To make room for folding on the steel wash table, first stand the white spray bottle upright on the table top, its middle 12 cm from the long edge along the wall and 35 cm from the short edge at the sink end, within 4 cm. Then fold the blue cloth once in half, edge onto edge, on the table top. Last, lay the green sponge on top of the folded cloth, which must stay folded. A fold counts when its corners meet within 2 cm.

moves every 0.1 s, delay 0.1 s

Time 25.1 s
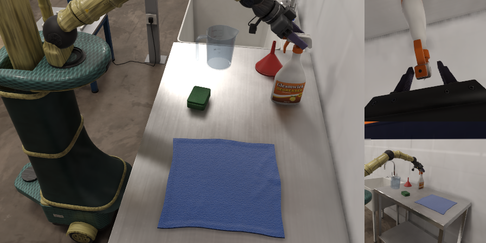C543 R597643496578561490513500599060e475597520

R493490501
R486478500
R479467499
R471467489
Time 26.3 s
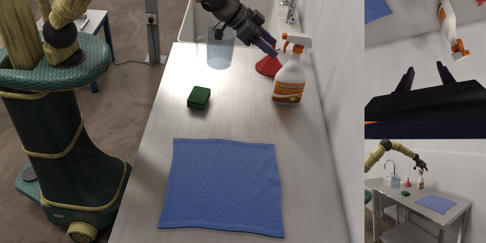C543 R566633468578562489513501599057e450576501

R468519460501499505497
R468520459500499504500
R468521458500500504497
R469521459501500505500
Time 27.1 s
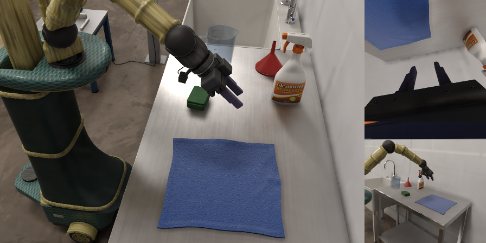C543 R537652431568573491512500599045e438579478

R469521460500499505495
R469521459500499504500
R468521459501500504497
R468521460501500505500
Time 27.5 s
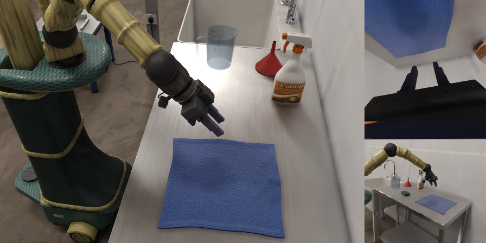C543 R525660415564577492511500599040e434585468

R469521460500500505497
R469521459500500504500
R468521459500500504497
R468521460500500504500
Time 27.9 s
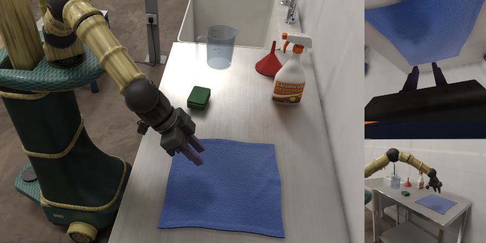C543 R510670396558581493511500599031e431593458

R469521460501500504497
R469521460501500505500
R469522460500500505500
R473527466500500504500
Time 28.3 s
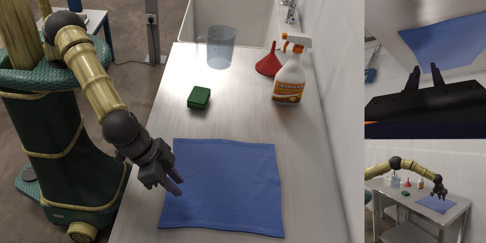C543 R496679378552585495511500599028e428606448

R480533475
R488533485500500501500
R496525494
R500514499
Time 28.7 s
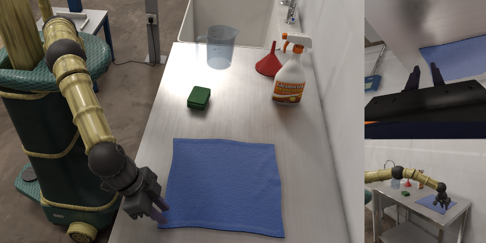C543 R489691369550587495510499599028e427622441

R500506501
hold
hold
hold
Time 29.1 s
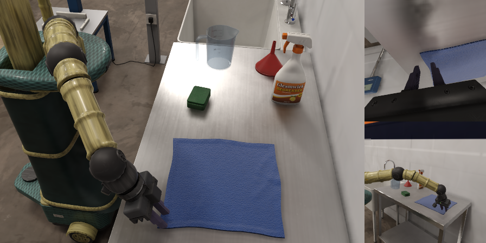C543 R489695369549587495510500599028e427624440

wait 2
R500502500
R499504500
R499506500
R499506500
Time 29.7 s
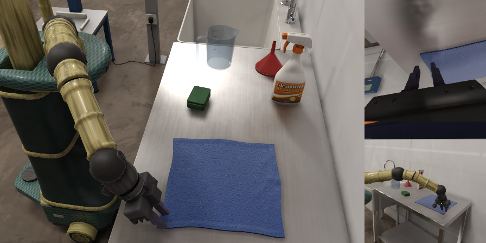C543 R489696369549587495510500599028e427624440

R499506501500499500500
R499505501
R499505501
R500506501
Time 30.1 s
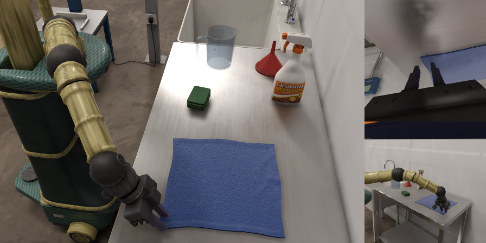C543 R488699369550587495509500600028e427625440

R500506500
R500506500
R500505500
R500505500
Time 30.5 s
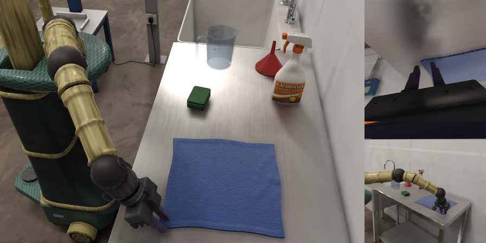C543 R488702369550587495509500600028e427627439

R500505500
R499506500
R500500500
hold
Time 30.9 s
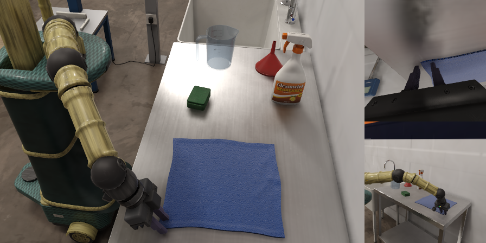C543 R489702369550586495510500600028e427627439

hold
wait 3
R499501500
R499502500500500500490
R500502502
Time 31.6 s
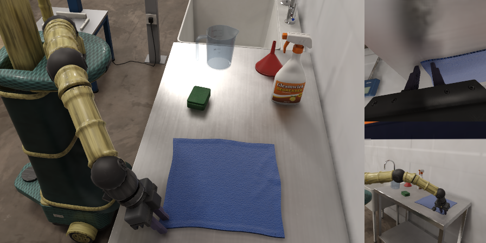C543 R488702369550587495509500600028e427627439

R500502504500500500490
R500502505
R500502504500500500495
R501502504500500500495
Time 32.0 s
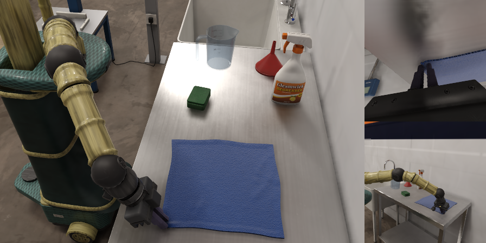C543 R488702371550586495509500600004e426625439

R501502505
hold
hold
R500502500500500501490
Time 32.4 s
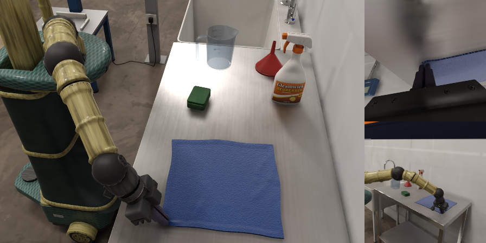C543 R489702372550586495510500600004e426623440

hold
hold
R501498503500500503500
R502494506500500507500
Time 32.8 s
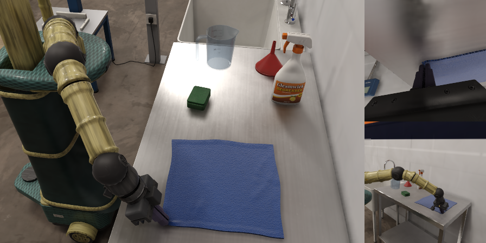C543 R489702372549587495510500600003e426623440

R503487510499500511500
R503480514498500515500
R503476517498500517500
R503476520498500518500
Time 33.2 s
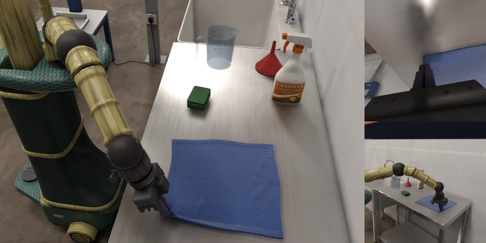C543 R490696377533594493509504599003e433617445

R504474527495500514500
R504472534491500509500
R503471540489500505500
R503472542488500503500
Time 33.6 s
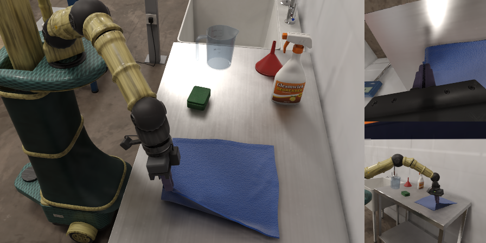C543 R491685389517597484508515599003e442603458

R503474541489500501500
R502477538490499501500
R501482529492499501500
R502488519495500501500
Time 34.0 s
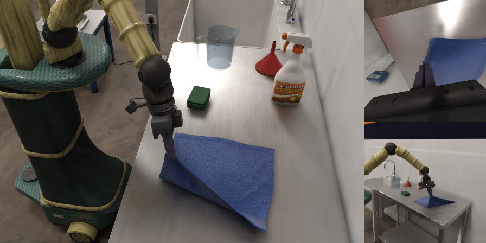C543 R492675405515594470508529595003e443583478

R501495509
R500498502499500500500
hold
hold
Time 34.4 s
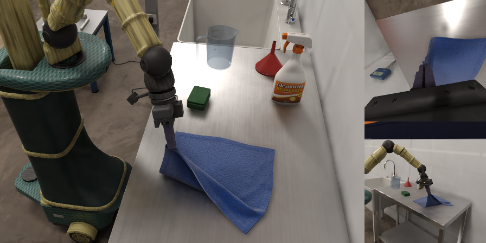C543 R493672410515593465507534594003e444579485

hold
hold
R500501509498502501500
R500502520495504501500
R500501533492507501500
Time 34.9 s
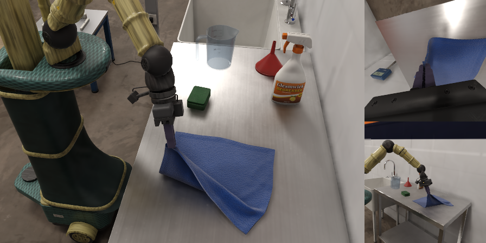C543 R493673412514592464509535593003e444578486

R499502542490510502500e516490548
R499505546489510503500e518495552
R501509546488509503500e522501555
R504518543487506503500e530512557
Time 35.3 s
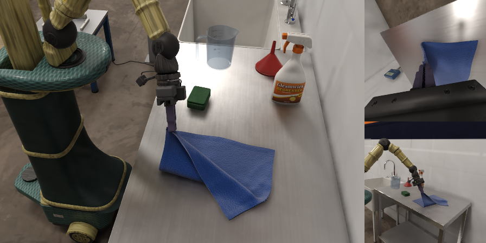C543 R493674430506586449519549585003e450575505

R506527540486502503500e538525559
R507532533488501503500
R506532525490500503500
R504529517493500502500
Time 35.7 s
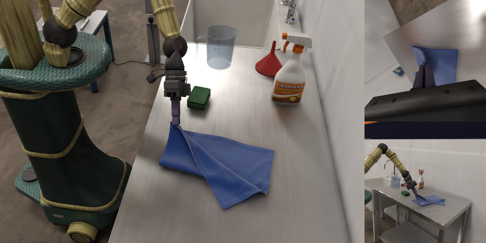C543 R495686446500576435519564574003e465584529

R502526513
R501523509
R501519506
R501512504
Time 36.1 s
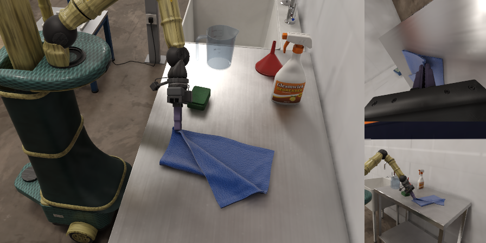C543 R496697451500573431519567571003e474597542

hold
R500500500
hold
R500500500500500500515
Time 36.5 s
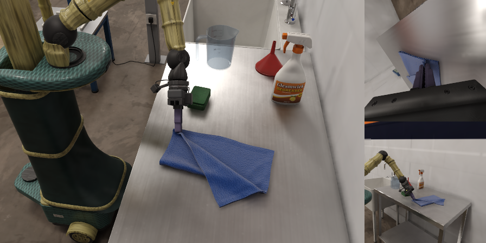C543 R496699451500573432519567572003e476600543

hold
hold
hold
R500499500
R500493501
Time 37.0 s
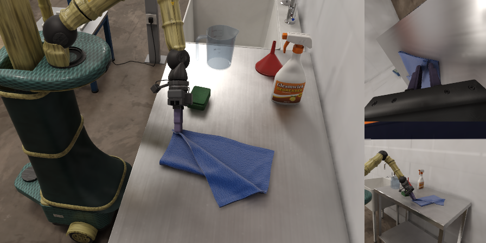C543 R496699452500573432519567572018e476600543

R500484503
R501471504
R502461502
R506467491502504496500
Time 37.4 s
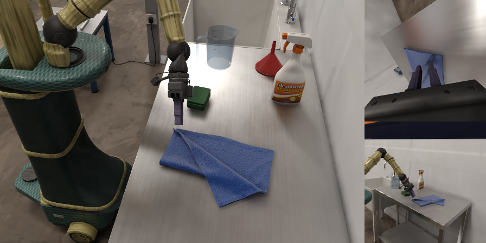C543 R497690453500573432519567572018e472594542

R510482478505509491503
R513494468506512489500
R515499463506513488500
R516500462506513488500
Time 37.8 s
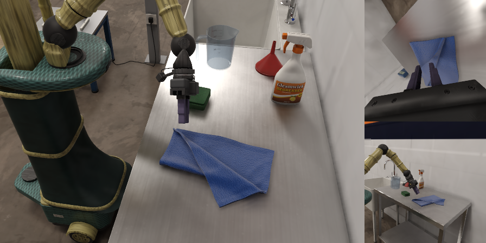C543 R501683443500577437537559572021e466585530

R516500461506512488500
R516500461506512488500
R516500461505512488503
R516500462505512488500
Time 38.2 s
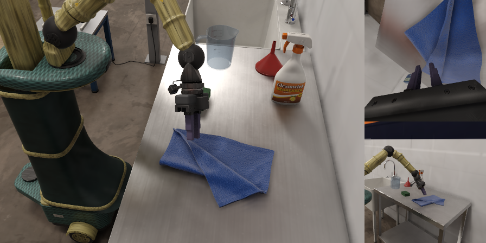C543 R509683426503582443559544567021e466588510

R516501462506512488500
R516500461506512488500
R516500461506512488500
R517500461506512488500
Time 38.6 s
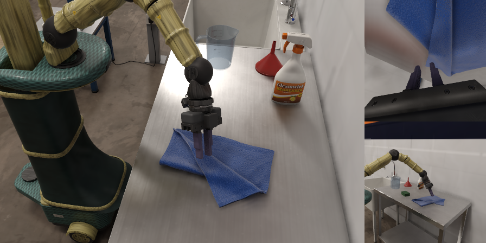C543 R515683411507585449575530559024e466595493

R517500461505512488503
R516501463505512488500
R514503466505512488500
R512512472504509490500
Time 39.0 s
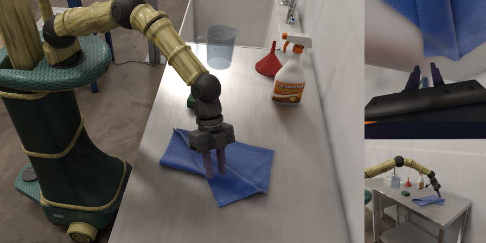C543 R523684393514588455590508543027e465607477

R509522479502505494500
R505524489501502497500
R502520496
R500511499
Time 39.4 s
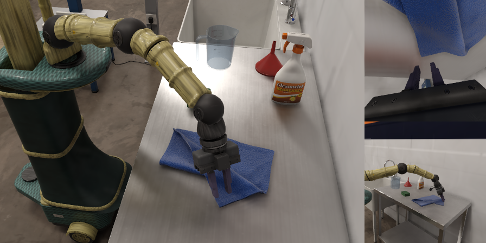C543 R526692385517589457593500537027e465621468

hold
hold
hold
hold
R500500500
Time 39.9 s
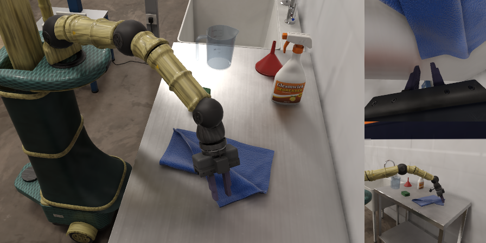C543 R526694385518588456593500537027e465623468

R500502500
R500504499
R500505499
R500505499499501500500
R500505499
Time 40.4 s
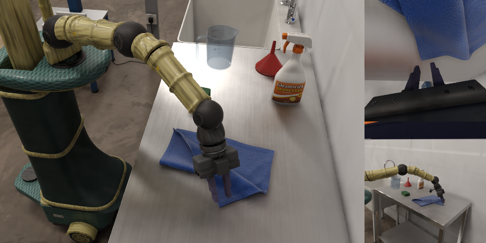C543 R526696385518588457593500537027e466624467

R500505499
R500506499
R500506499499500499500
R500505499
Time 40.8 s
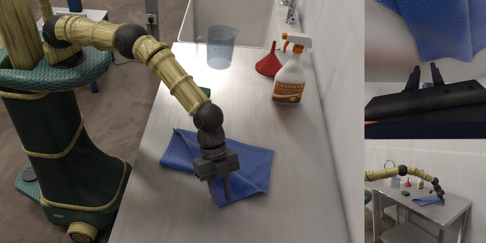C543 R526698384517588456593500536027e466626467

R500504499
R499506500
R500506500
R500505500
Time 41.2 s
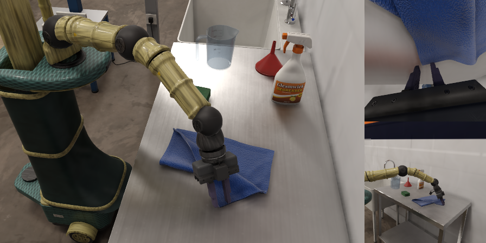C543 R526701384518587455593500536027e466626467

R500505500
R499506500
R500500500
hold
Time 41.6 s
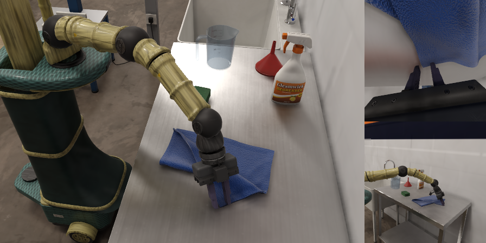C543 R526702384518587455593499536027e467627467

hold
hold
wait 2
R499501500
R500502500500500501491
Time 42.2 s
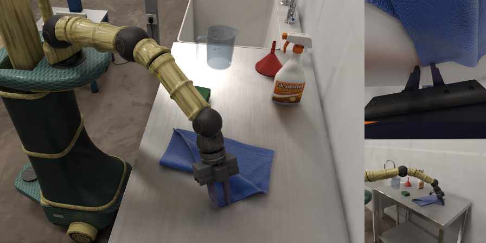C543 R526702384518587455593500536027e467627467

R501502501
R503502502500500500488
R504502502
R504502502500500500495
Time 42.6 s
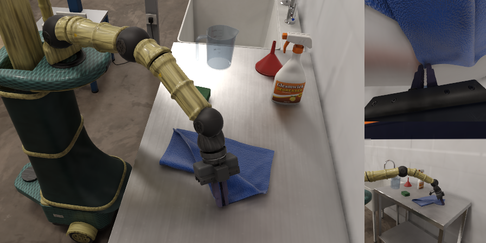C543 R527702384518587454593500536008e467628467

R505502502
R504502502
R503502502
hold
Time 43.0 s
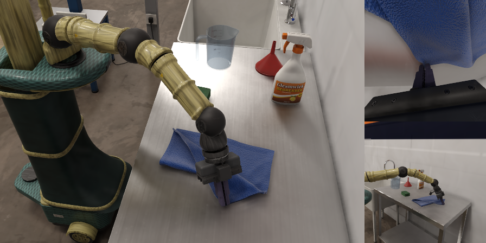C543 R528702385518587454593500536003e468629468

hold
hold
R503493502500497501500
R506483505498494501500
R511468510496491502500
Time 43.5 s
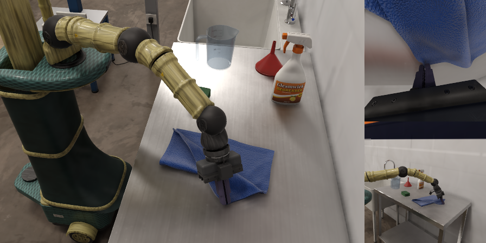C543 R529700385518587454592501539003e468629468

R514460516495489503500
R516464519494487505500
R518472520493485507500
R519476522493485509500
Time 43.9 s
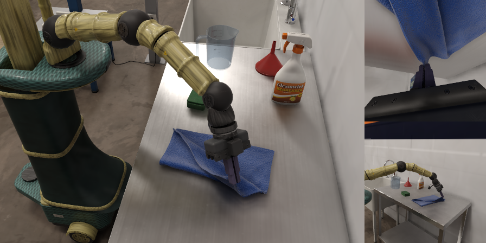C543 R535687391522585452585508552003e468618474

R521475524493485509500
R521476525493485508500
R520478523493486507500
R515484517495490506500
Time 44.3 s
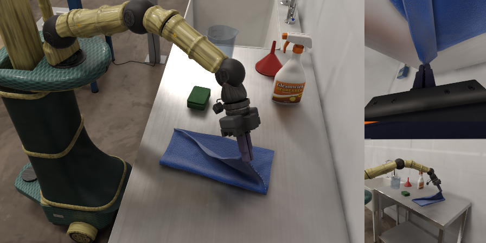C543 R544675403523582447567526569003e471613482

R510489512497494504500
R505495505498497501500
R501498502
R500499500500499500500
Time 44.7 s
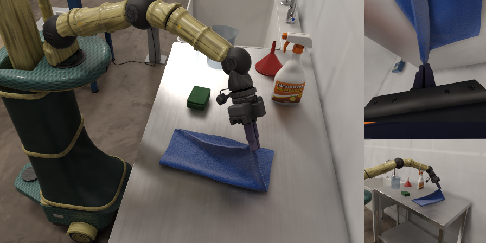C543 R548672407523580445560532573003e473612486

hold
hold
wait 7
R500500501
R502501503498498502500
